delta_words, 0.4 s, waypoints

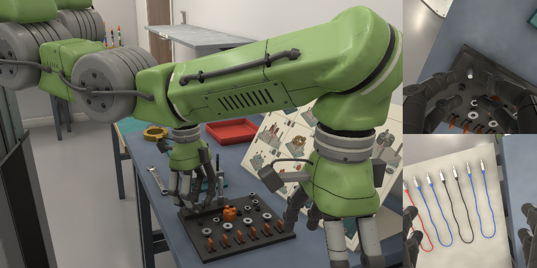R 150 311 340, 0 100 0, -14 0 99, 126, tips 18 -74 147, 18 74 147, -18 74 147, -18 -74 147. L -17 430 650, 11 99 -8, 64 0 77, 18, tips 18 17 146, 18 -17 146, -18 -17 146, -18 17 146. Base. Camera 481, 0 38 93, 100 1 0

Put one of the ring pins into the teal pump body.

R right 0i500500500m500500500r500500500 L down 7 tipaway 0 close 14t500492500i500508500m500508500r500492500
